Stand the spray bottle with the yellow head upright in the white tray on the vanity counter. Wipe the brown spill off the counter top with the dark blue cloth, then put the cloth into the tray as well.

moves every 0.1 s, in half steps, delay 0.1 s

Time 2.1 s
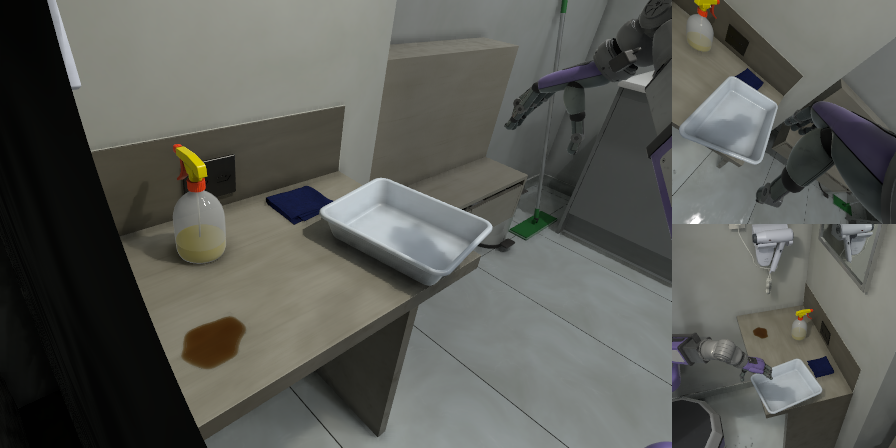C533 R594562428501600501434500575093t515490622i521603619m504605623r487605619l472601598e613523388

hold
R486500498502496499500
R465500496501490497500
R435502492503482497500t500502500i500499500m500499500r500499500l500499501
R408506491505474496500t500509501i500496501m500497500r500497500l500498501
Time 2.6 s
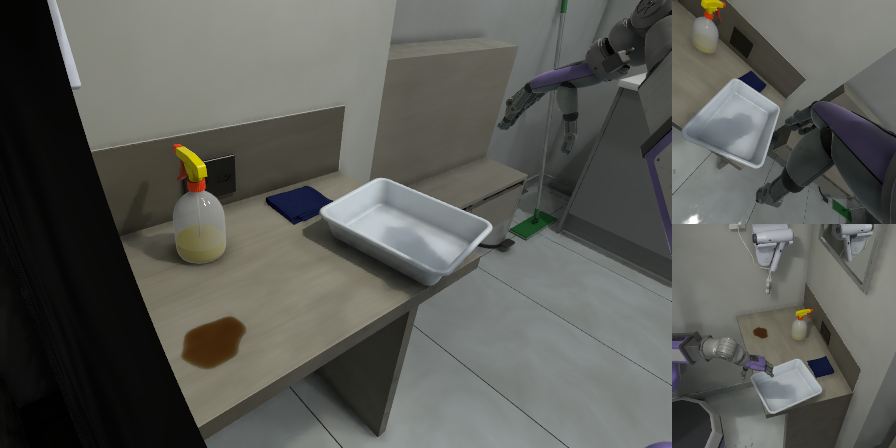C533 R587562428502600502430500571093t515491622i521603619m504605623r487605619l472601599e608523388

R389508489506468495500t500501500i499500500m500499500
R384506487508466494500t500510502i500496502m500497501r500497500
R384504483509466496500t500499499i500501500m500498500r500499500l500501500
R383506481507466497500t500499500i500501500m500499500r500499500l500499501
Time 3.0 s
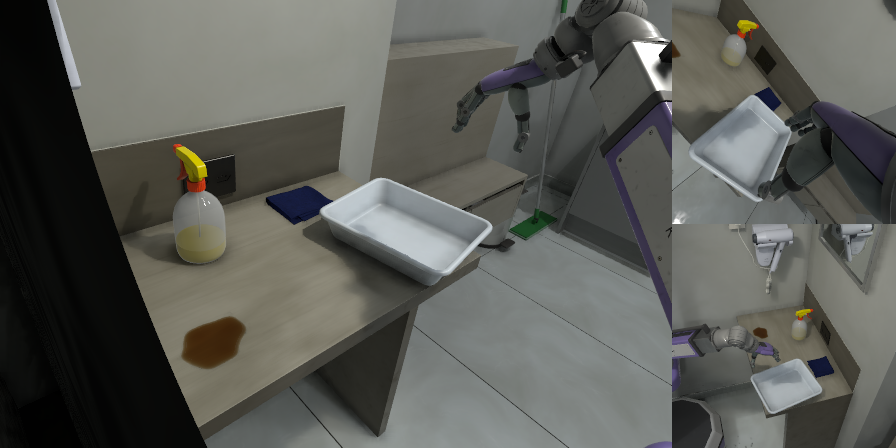C533 R568563426506600507417501556090t515497623i521601620m504602623r488602620l472599599e595524388

R384506483508466498500t500509500i500497501m500497500r500499500
R384504487508466498500t500499500i500498501m500499500l500501500
R382506488508466498500i500499501m500500499r500498500l500499500
R383510490508464498500t500506500i500495501m500497500r500497500l500497501
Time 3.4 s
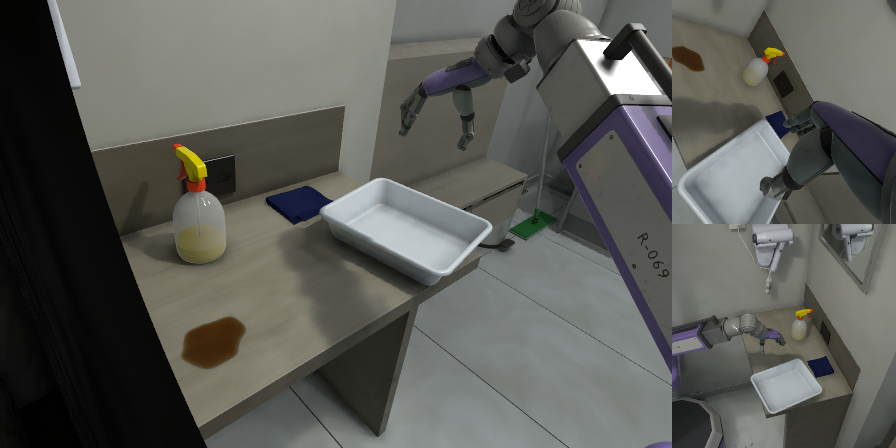C533 R541565422506599515405501532087t515498623i521599621m504600623r488600620l472599600e573525389

R385510489511464499500t500499499i500498501m500499500r500499500l500499501
R386504491509464500500t500498499i500499500r500498500
R388506490510464502500t500508500i500495501m500495500r500498500l500498501
R390510486510464502500t500500499i500501500m500499500r500499500l500501499
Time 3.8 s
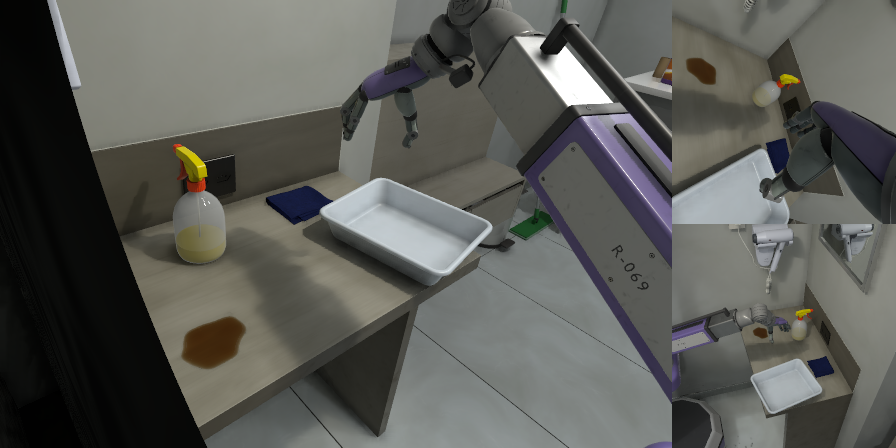C533 R521566420503598521401501511085t515498622i521597621m504599623r488598620l471598600e559526390

R393514483512462501500i500501500r500498500l500499500
R393512483511462504500t500505500i500496501m500496500l501498501
R395510486511462504500t500506500i500495501
R398508487511462504500t500499500i501500500m500501500r500501500l500502500
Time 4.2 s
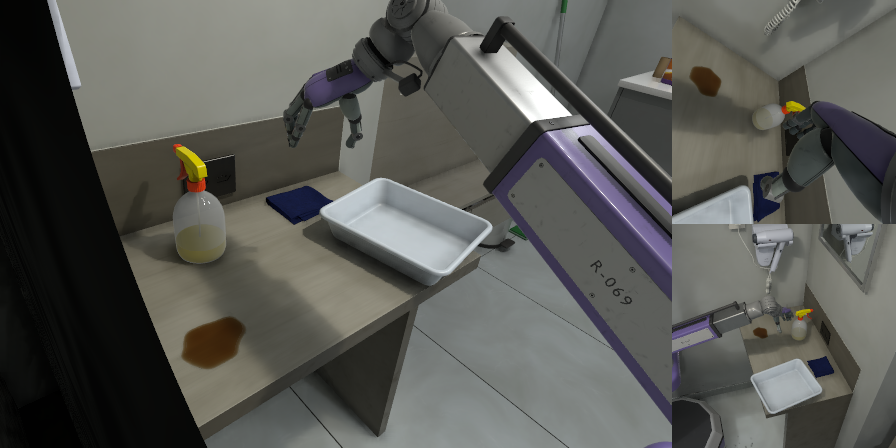C533 R499569417496596528401501485076t515504622i521594622m504595623r488596620l472596601e542529392

R394508489509462505500t500497500i501500500m500499500r500498500l500504498
R393506492509464505500i500499500m500500499r500501500l499500500
R391504493510464507500i499500500m500501500r500497500l500497501
R388504492510462507500t501511500i499494501m500497500r500496500l500494503
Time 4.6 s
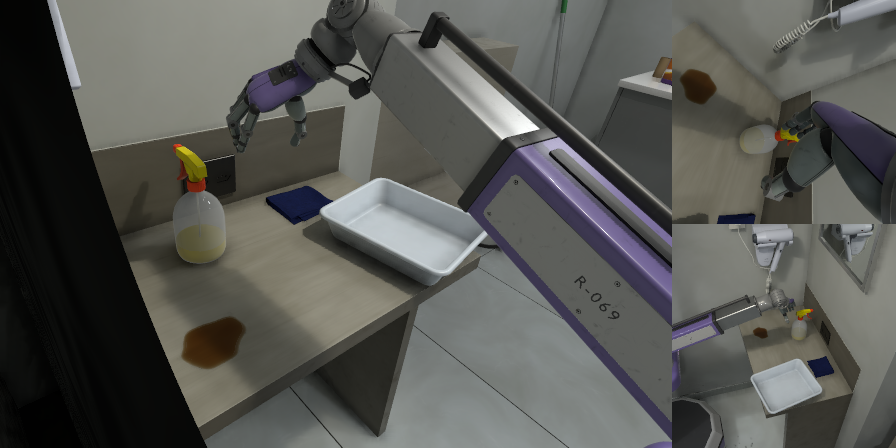C533 R474571415485593533410501457075t515503622i521592622m504594623r488595620l471596601e519530396

R394510494508462507500t500501499i500498500r500499500l500502499
R400518497508464507500t500501500i500496501m500499500r500498500l500501500
R422524503505474506500t500509500i500493501m500496500r500498500l500499501
R451522503504484505500t500498500i500501500m500498500l501495502
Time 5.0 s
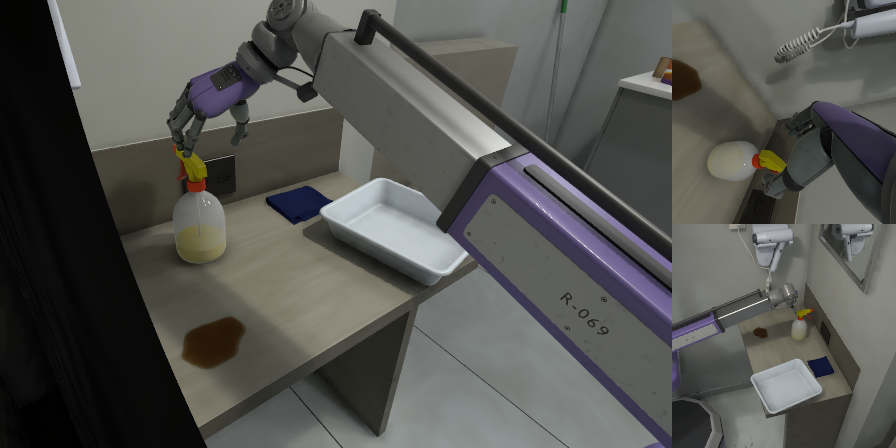C533 R453575414474591533423501437068t515507622i521588623m504592623r488592620l472596602e502534401

R479516503
R494506501
Rt500497500
hold
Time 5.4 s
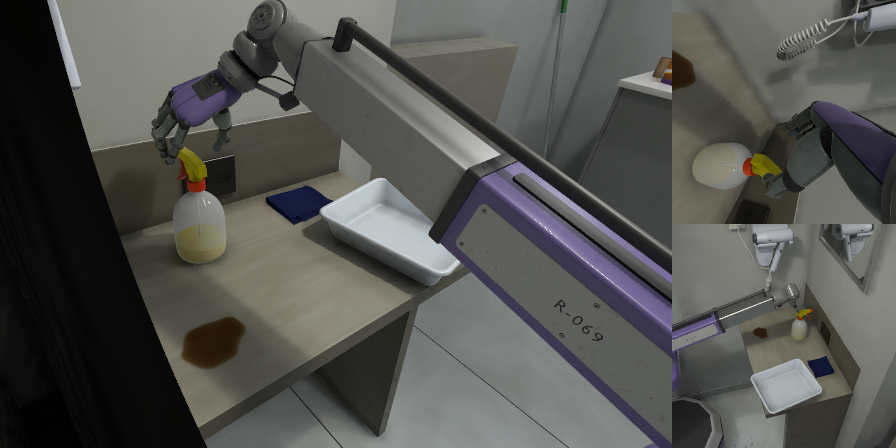C533 R450577414472590533424500434070t515505622i521590623m504590623r488591620l472591603e499536402

hold
hold
hold
R504496500
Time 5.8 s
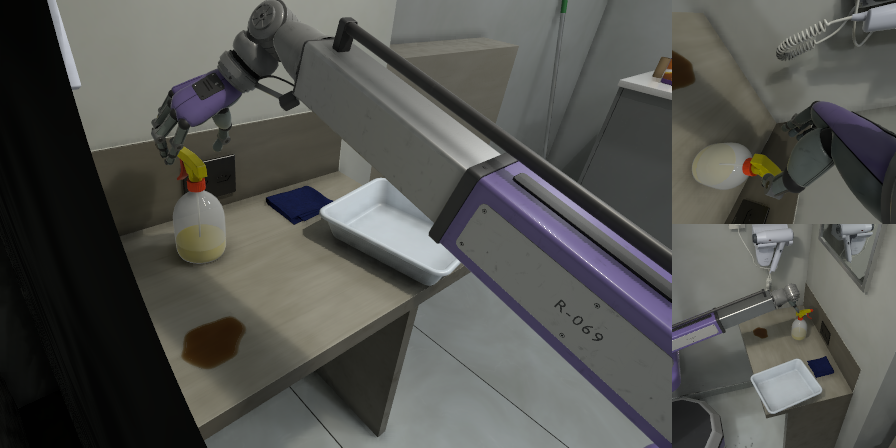C533 R450577414472590533424500435070t515505622i521590623m504590623r488591620l472591603e499536402

R506494499
hold
hold
hold
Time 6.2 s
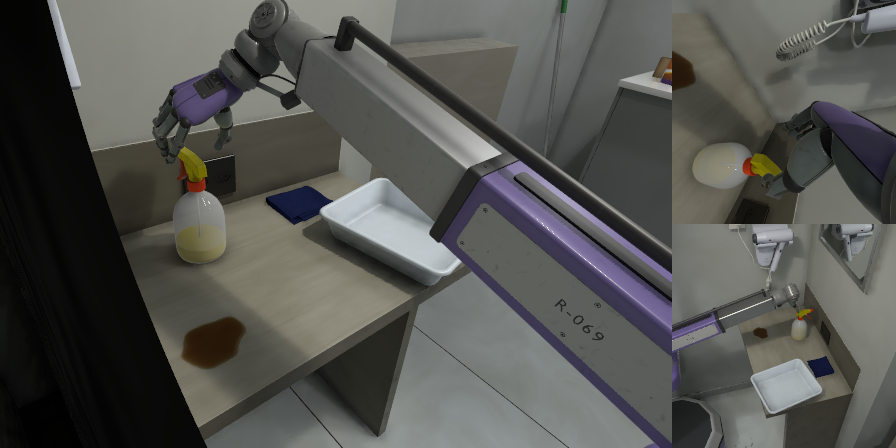C533 R450577414472590533424500435070t515505622i521590623m504590623r488591620l472591603e500536402

R504514514501498502500t500504500i500497500m500497500r500498500l500501500
R506532528t500506500m500499500r500494500l500498501
R501548537t501518499i500491501m500495500r500494500l500495502
R495554533500498500500t500501500i500497500m500498500r500499500l499500500
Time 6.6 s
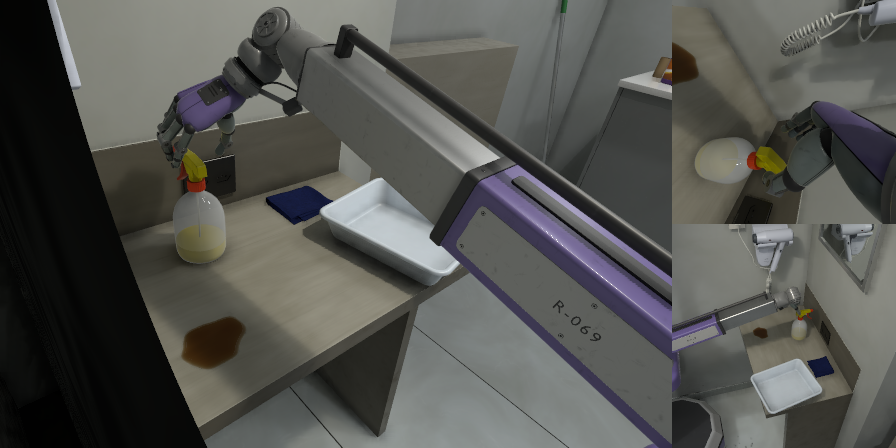C533 R451583419471590533425500434061t515512622i521586623m504588623r488586620l472589604e500541406

R491550524t500499500i500495500m500495500r500498500l500499500
R494540516t499496500i500499500m500495500r500496500l500497501
R499520507i500497500m500495500r500496500l501495502
Rt500502500i500497500m500495500r500496500l500493502
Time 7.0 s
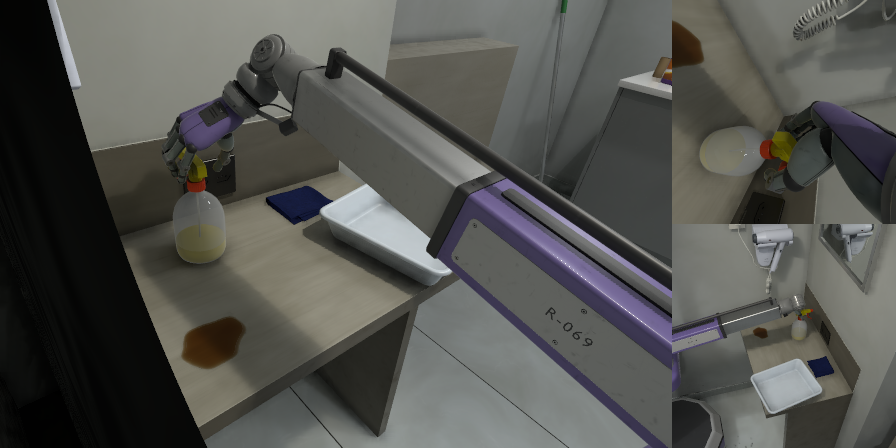C533 R449591423471590532426500433055t515512622i521582623m504582623r488583620l472586605e498548410

Rt500503500i500498500r500497500l500497501
R502498499i500498500m500495500r500495500l500496501
Rt500503500i500497500m500495500r500495500l500497501
Rt500503500m500495500r500495500l500496501
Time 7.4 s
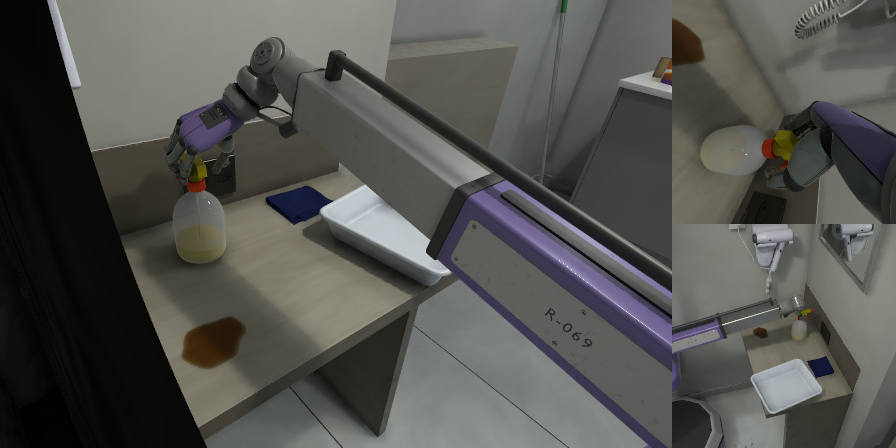C533 R449591423471590532426500433048t515515622i521579623m504577623r488578620l472581607e498548410

Rt500503500i500497500m500495500r500494500l500495501
Rt500503500i500495500m500495500r500494500l500495501
Rt500503500i500494500m500495500r500494500l500495501
Rt500503500i500493500m500495500r500494500l500494500
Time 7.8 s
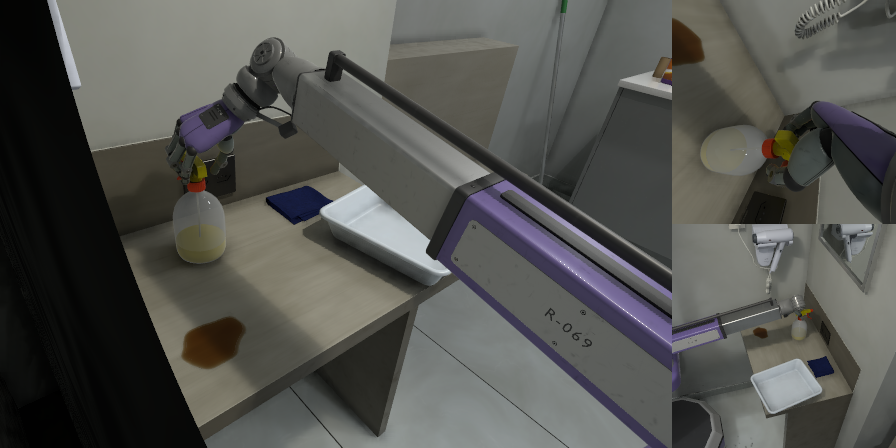C533 R449591423471590532426500433039t515518622i521573623m504571623r488571620l472575608e498548410

Rt500505500i500493500m500495500r500494500
Rt500505500i500493500m500494500r500494500l500496500
Rt500505500i500493500m500494500r500494500l500494500
Rt500505500i500493499m500494500r500494500l500494500
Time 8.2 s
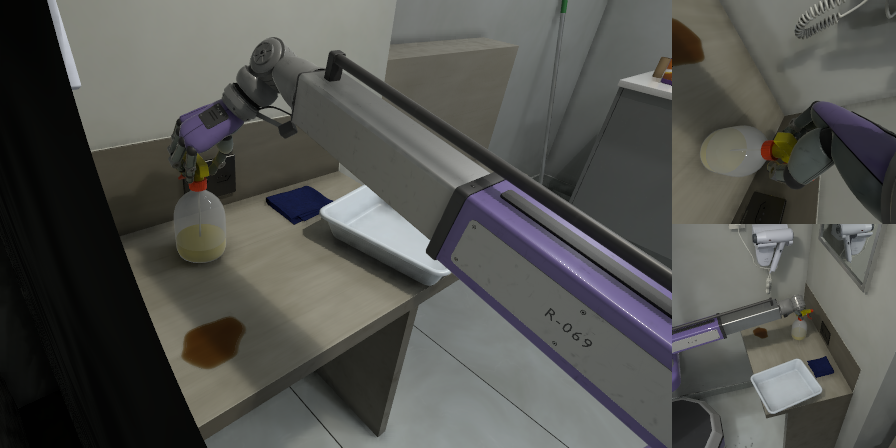C533 R449591423471590532426500433027t515523622i521565623m504565623r488564620l472569608e498548410

Rt500505500i500494499m500494500r500494500l501494500
Rt500506500i500495499m500494500r500494500l501495500
Rt500501500i500496499m500495500l500496500
Ri500496499m500500499r500499499l500496500
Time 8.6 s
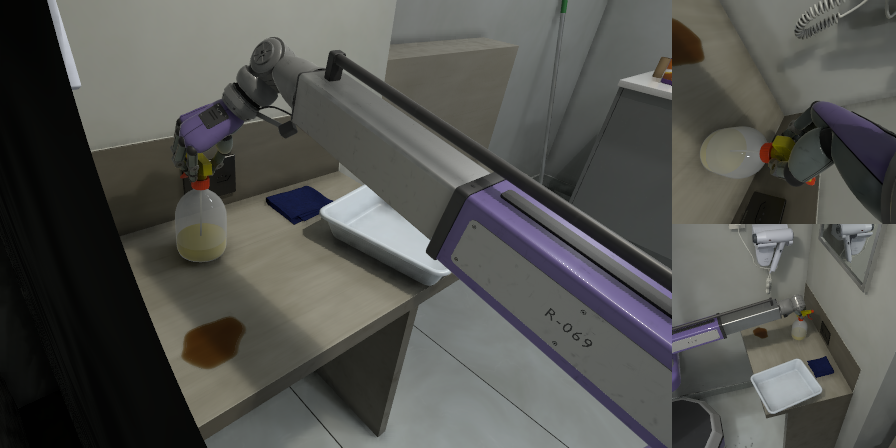C533 R449591423471590532426500433019t515526623i521560622m504559624r488558620l473562608e498548410

R502500499i500498500l500496500
Ri501500500
R502500499
Ri500497499
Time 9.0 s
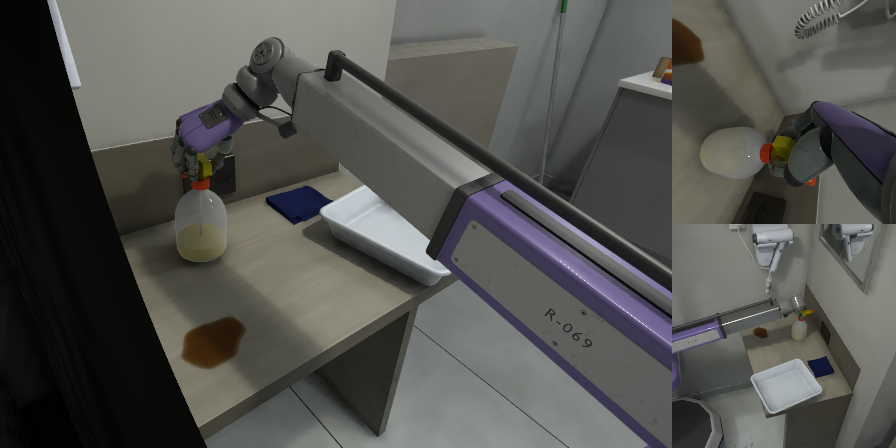C533 R449591423471590532426500433020t515526623i521560622m504561623r488559619l472558608e498548410

R501502502t501515496i499494499m500497499l500498500
Rt503528489i499487496m500493497r500497499
Rt505539481i499480493m500489495r500495498
Rt504536482i499478492r500494498
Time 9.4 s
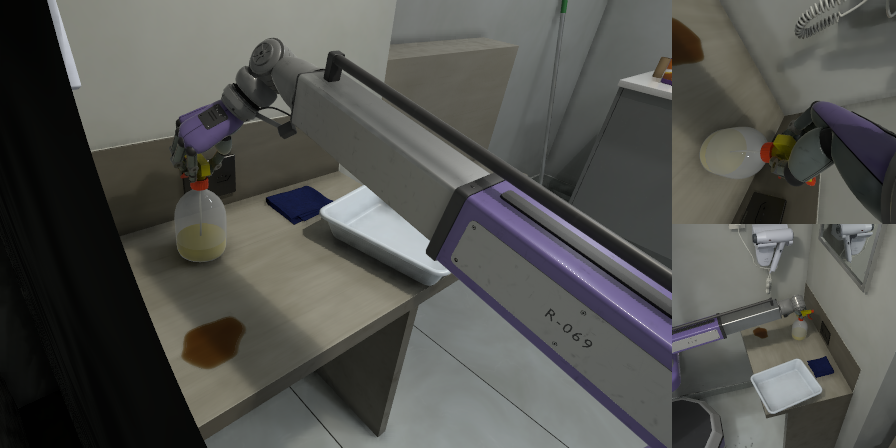C533 R449592423471590532426500433016t516530622i521560622m504560623r487559619l472557607e498548410

Rt504535483m501488495
Rt503535483r501494498
hold
hold
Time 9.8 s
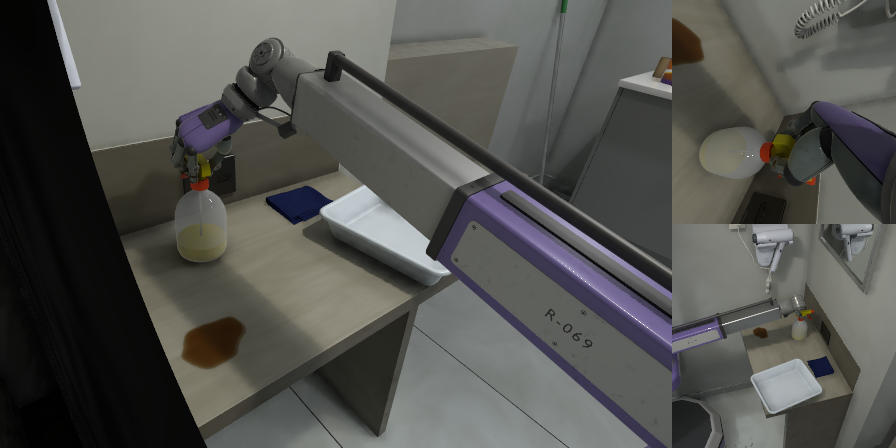C533 R449591423471590532426500433016t516529622i523559622m505560623r488559619l473557607e498548410

R503484501
R504464500
R507438501
R514422502
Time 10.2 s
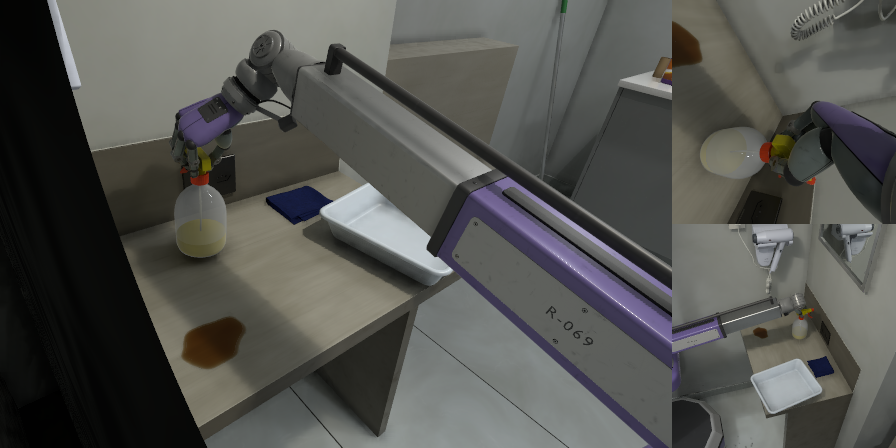C533 R449587423471590532426500433016t516529622i524559622m505559623r488559619l473557607e498546410

R525418502
R534426502
R531444501498502501500
R521460503
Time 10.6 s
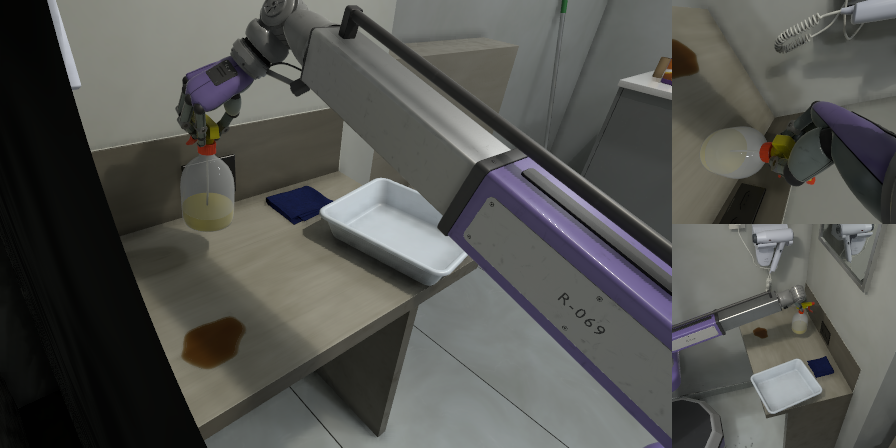C533 R454573424471590532425500433015t516529622i524559622m505559623r488559619l473557607e501533411

R510480502
hold
hold
R504496498
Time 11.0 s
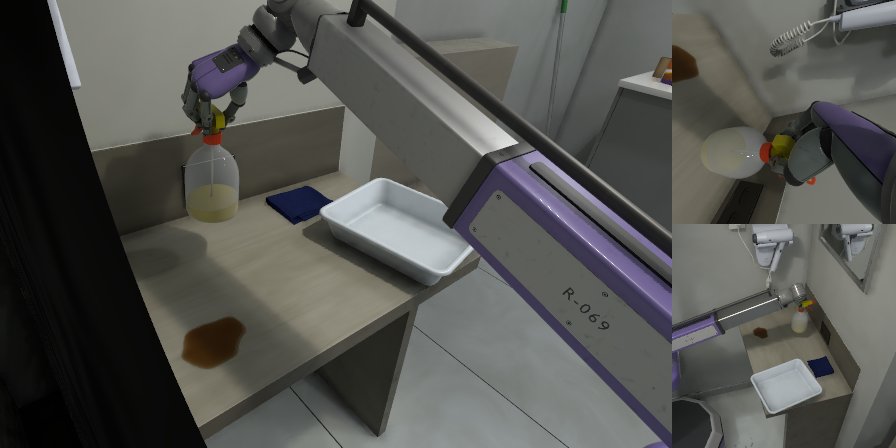C533 R455569424471590532425499434015t516529622i524559622m505559623r488559619l473557607e503529411

hold
hold
hold
hold
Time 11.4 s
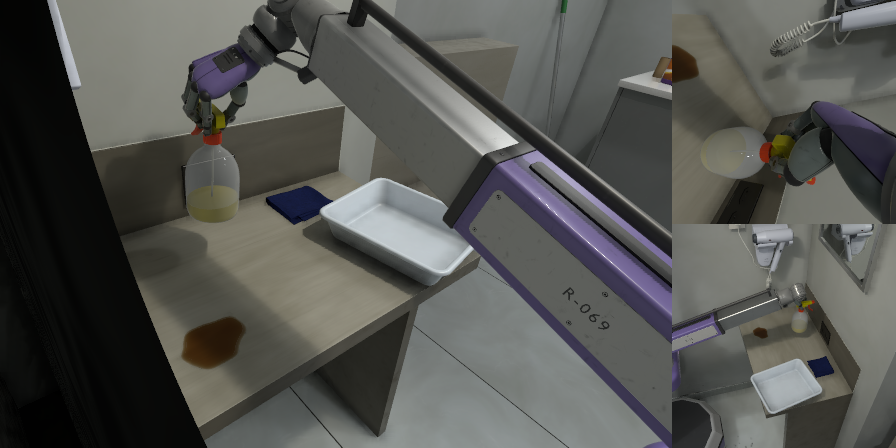C533 R455569424471590532425500434015t516529622i524559622m505559623r488559619l473557607e504529411

R517496499
R536496501500502500500
R559494504500504500500
R577492504500506500500
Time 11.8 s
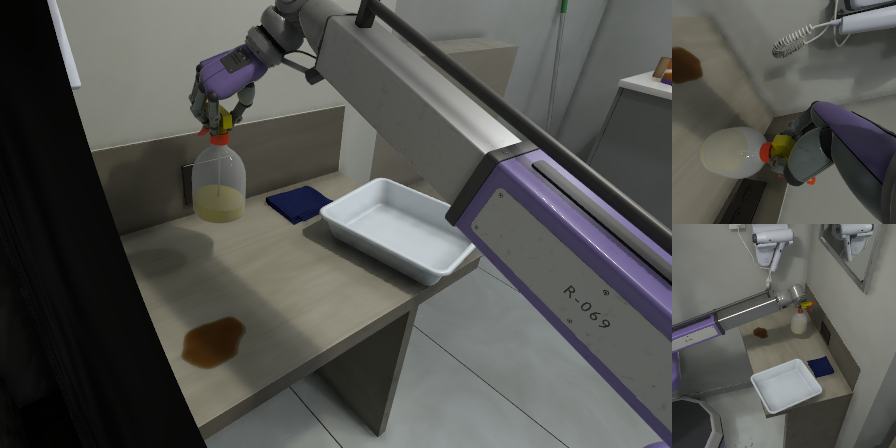C533 R461569424472590532424500435015t516529622i524559622m505559623r488559619l473557607e509529411

R595492505500508500500
R608492506500510500500
R614494505500510500500i496479492r501494498
R616494504500510500500
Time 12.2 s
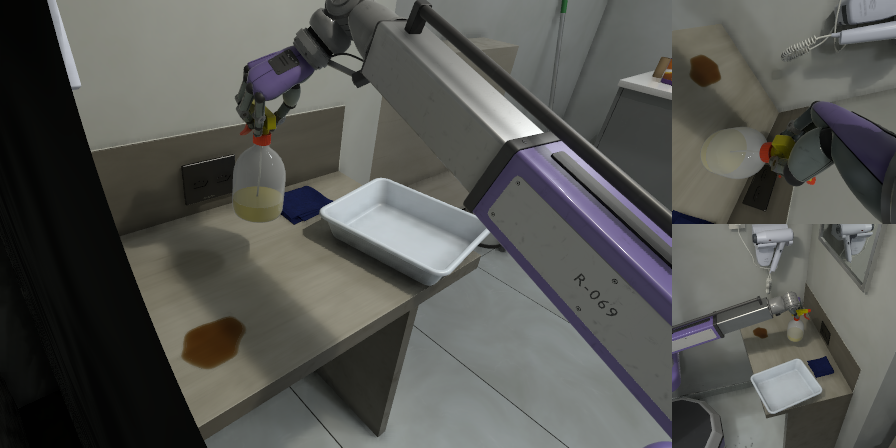C533 R482568426473590534420499440015t516529622i524558622m505559623r488559619l473557607e528529409

R619494505499510498500
R622496508499510498500i494480492l500498500
R623500510501510497500
R621502511502510499500
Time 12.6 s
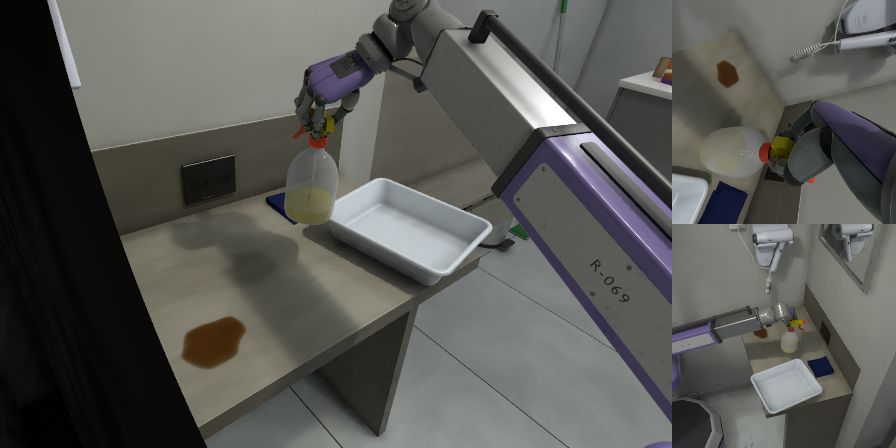C533 R506568428476590536416499445015t516528622i522557622m505558622r488558619l473556607e549530407

R618502512500512500500t503538481i498481492
R616502513499512498500i499482493l500501500
R617504515499512498500
R617508515499512498500
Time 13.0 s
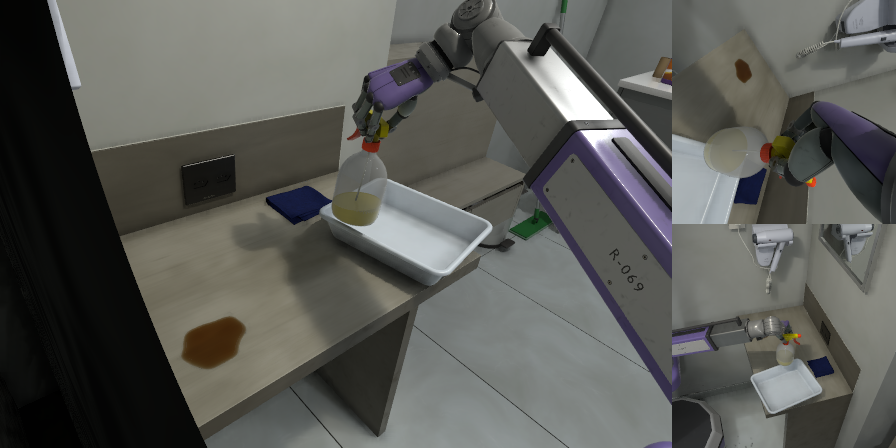C533 R529569431479590538412499452015t516529622i518559622m504558622r488557619l473556607e569531406

R615516516499512498500
R613522517501512497500
R605530514501510497500t502536482r500497499l500499500
R593540510500510500500
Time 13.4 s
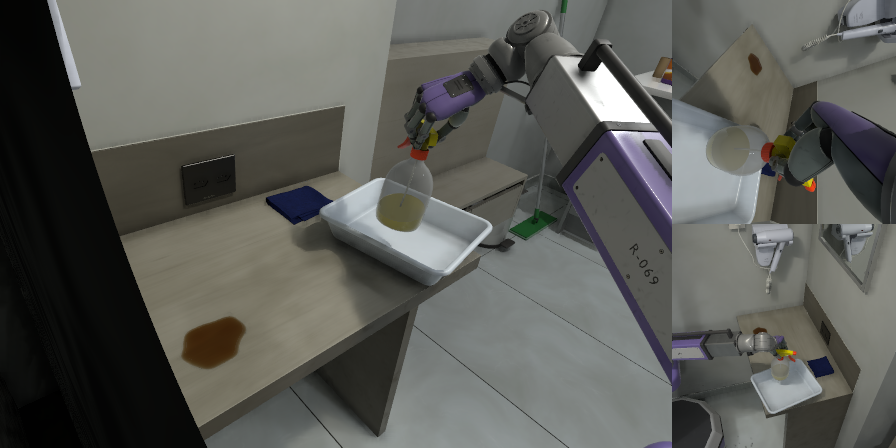C533 R549573434482590540409500459015t516529622i517559622m504558622r488556619l473556607e583534406

R564552506500508500500
R537556503499506498500
R518554501
R505544498
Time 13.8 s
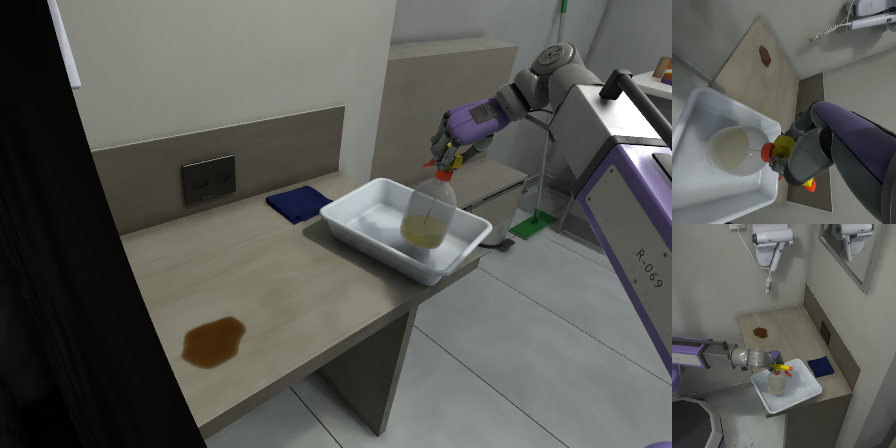C533 R561584435484590540407500463015t516529622i517559622m504558622r488556619l473555607e595542405

R501530497
R501518497
R502508499t501536482i503480493
hold
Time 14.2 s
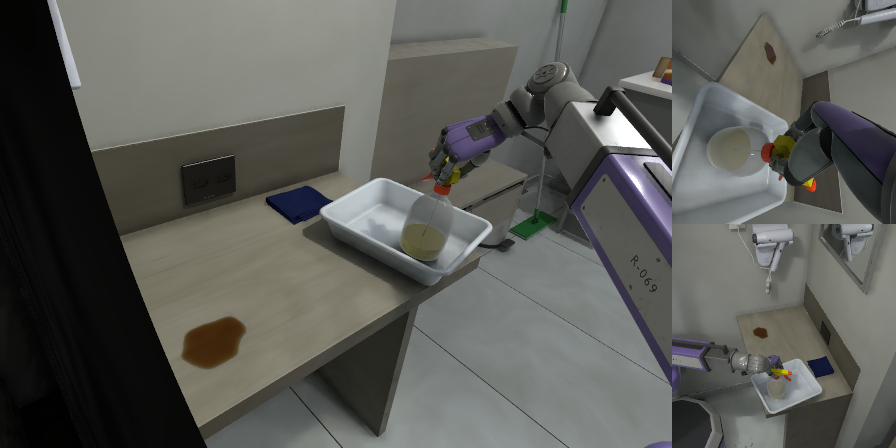C533 R561590435484590540407500463015t516529622i518559622m504558622r488556619l473555607e595549405

hold
hold
hold
R500500500t499520493i498490497m500495497r500497499
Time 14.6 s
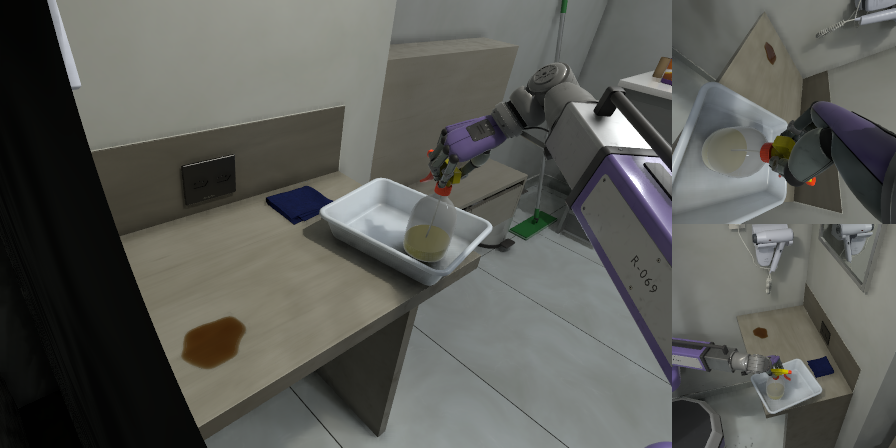C533 R561590435484590540407500463015t516529622i523558622m505559623r488558619l473555607e595549405

R499498498t499500500i499500500m499500500r500499500
R499496498t500499500i500501500m500501500r500501500l500501500
R500494500
R500494500t500501499i501501500m501501500r500502500l500502500
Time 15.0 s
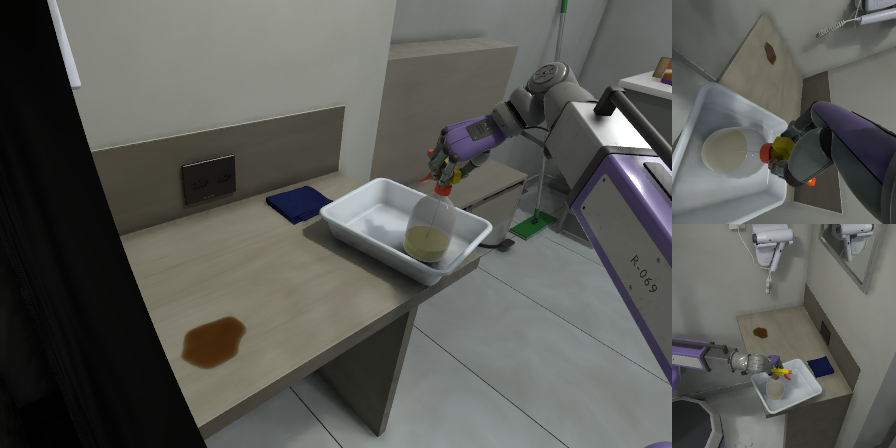C533 R561590435484590540407500463020t516526623i522560622m504560623r488559620l473556607e595548405

R500494500t500500499i500501500m500501500l500502500
Rt500497499i500505501m500505500r500505500l500506500
Rt499496500i500512501m500508500r500509500l500510500
Rt499494500i499515500m500511500r500512500l500513500
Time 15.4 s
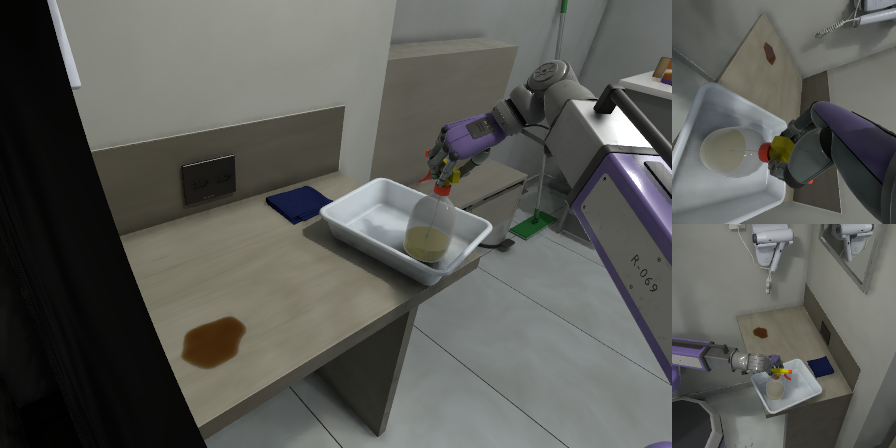C533 R561589435484590540407500463027t516524622i522565623m505565623r488564620l473562608e595548405

Rt499494500i499513499m500511500r500512500l499515500
Rt500492500i499509499m499511500r500511500l500515499
Rt500491500i499508499m499511500r500511500l500514498
Rt500494500m500507500l500509498
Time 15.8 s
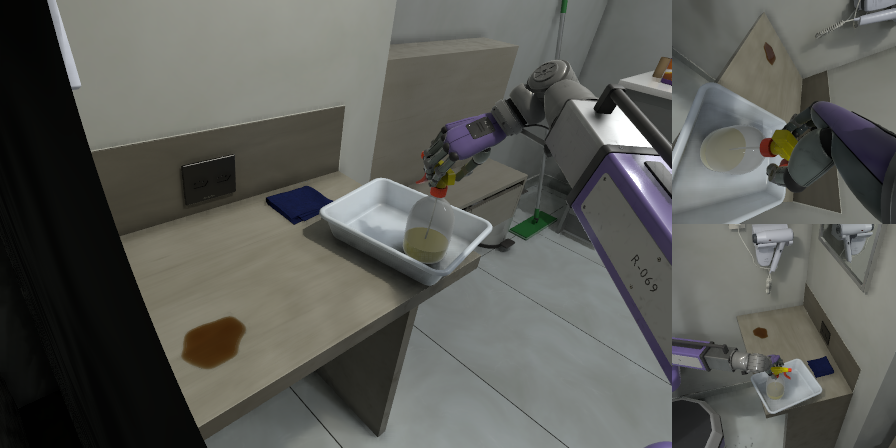C533 R561589435484590540407500463049t515515622i521579623m504579623r488579620l473580607e595548405

R499500498i500503500m500504500
hold
hold
R500498500
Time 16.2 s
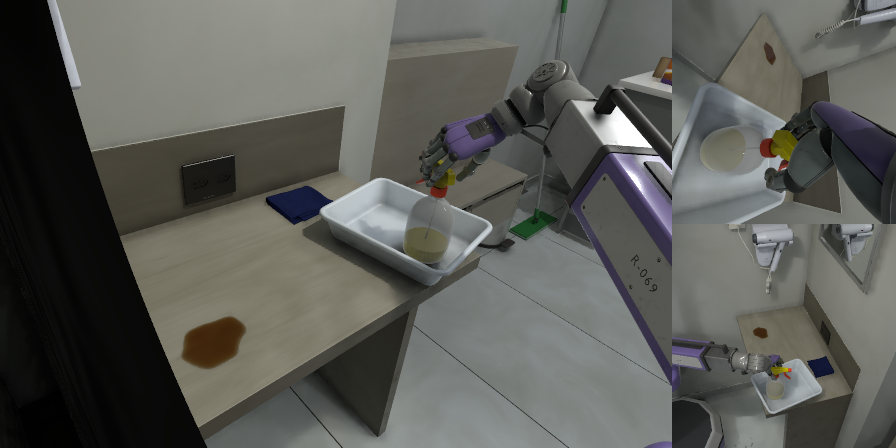C533 R561589435484590540407500463055t515512622i521582623m504583623r488583620l473584606e595548405

hold
hold
R503478492
R502456486500502500500
